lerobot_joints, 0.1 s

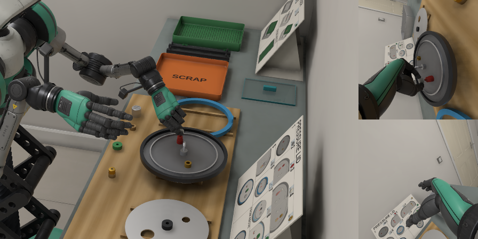R joints 32 45 22 133 33 -80 91, 500 -366 433, 86 42 -28, 48 -85 20, 96, tips 15 -12 123, 21 106 124, 4 106 125, -13 107 122, -28 104 102. L joints 46 26 -37 108 38 -69 -43, 581 59 118, 63 16 -76, -25 97 0, 4, tips 15 -34 124, 15 -61 125, 7 -44 67, -10 -42 60, -22 -41 54. Torso joints 255. Base. Camera 781 -1453 1149, -11 83 -55, 98 17 6
{"right_j1.pos": 32.5, "right_j2.pos": 44.9, "right_j3.pos": 22.0, "right_j4.pos": 132.7, "right_j5.pos": 32.8, "right_j6.pos": -80.4, "right_j7.pos": 90.7, "right_grip.pos": 100, "right_thumb_x.pos": 15.0, "right_thumb_y.pos": -12.0, "right_thumb_z.pos": 123.1, "right_index_x.pos": 21.1, "right_index_y.pos": 105.7, "right_index_z.pos": 124.2, "right_middle_x.pos": 3.9, "right_middle_y.pos": 106.2, "right_middle_z.pos": 125.3, "right_ring_x.pos": -12.6, "right_ring_y.pos": 106.7, "right_ring_z.pos": 121.6, "right_little_x.pos": -28.1, "right_little_y.pos": 104.4, "right_little_z.pos": 102.2, "left_j1.pos": 45.7, "left_j2.pos": 26.3, "left_j3.pos": -36.7, "left_j4.pos": 107.8, "left_j5.pos": 37.8, "left_j6.pos": -68.8, "left_j7.pos": -42.5, "left_grip.pos": 4, "left_thumb_x.pos": 15.0, "left_thumb_y.pos": -33.5, "left_thumb_z.pos": 124.0, "left_index_x.pos": 15.5, "left_index_y.pos": -60.7, "left_index_z.pos": 125.2, "left_middle_x.pos": 6.7, "left_middle_y.pos": -44.4, "left_middle_z.pos": 67.2, "left_ring_x.pos": -10.5, "left_ring_y.pos": -41.8, "left_ring_z.pos": 59.8, "left_little_x.pos": -21.8, "left_little_y.pos": -40.7, "left_little_z.pos": 54.3, "t1.pos": 255.1, "forward.pos": 0.0, "left.pos": 0.0, "turn_left.pos": 0.0}

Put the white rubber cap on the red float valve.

{"right_j1.pos": 32.5, "right_j2.pos": 44.9, "right_j3.pos": 21.9, "right_j4.pos": 132.7, "right_j5.pos": 32.8, "right_j6.pos": -80.4, "right_j7.pos": 90.7, "right_grip.pos": 100, "right_thumb_x.pos": 14.9, "right_thumb_y.pos": -11.9, "right_thumb_z.pos": 123.1, "right_index_x.pos": 21.1, "right_index_y.pos": 105.6, "right_index_z.pos": 124.3, "right_middle_x.pos": 3.9, "right_middle_y.pos": 106.2, "right_middle_z.pos": 125.3, "right_ring_x.pos": -12.6, "right_ring_y.pos": 106.7, "right_ring_z.pos": 121.6, "right_little_x.pos": -28.1, "right_little_y.pos": 104.3, "right_little_z.pos": 102.2, "left_j1.pos": 46.4, "left_j2.pos": 26.0, "left_j3.pos": -36.7, "left_j4.pos": 107.1, "left_j5.pos": 38.8, "left_j6.pos": -70.2, "left_j7.pos": -42.5, "left_grip.pos": 0, "left_thumb_x.pos": 15.2, "left_thumb_y.pos": -37.0, "left_thumb_z.pos": 123.1, "left_index_x.pos": 15.8, "left_index_y.pos": -56.7, "left_index_z.pos": 124.1, "left_middle_x.pos": 6.6, "left_middle_y.pos": -44.4, "left_middle_z.pos": 67.0, "left_ring_x.pos": -9.7, "left_ring_y.pos": -41.9, "left_ring_z.pos": 59.3, "left_little_x.pos": -20.9, "left_little_y.pos": -40.6, "left_little_z.pos": 53.5, "t1.pos": 255.1, "forward.pos": 0.0, "left.pos": 0.0, "turn_left.pos": 0.0}
